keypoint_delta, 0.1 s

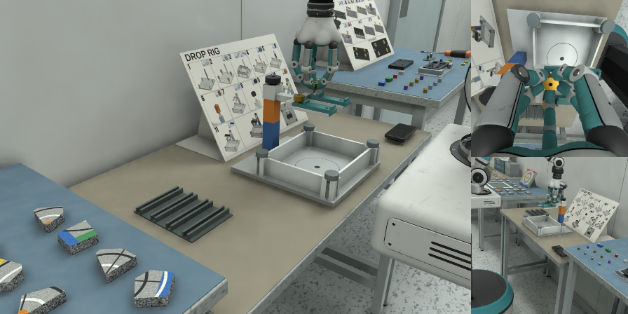R 188 256 976, 0 100 0, 2 0 -100, 20, tips 0 -17 146, 18 -5 146, 11 16 147, -10 15 146, -16 -4 146. Base. Camera 471, 0 42 91, 100 0 0

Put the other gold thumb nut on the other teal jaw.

R500503500501500484500500514t500510495i488504493m494487493r505492496l511506494 B500500500
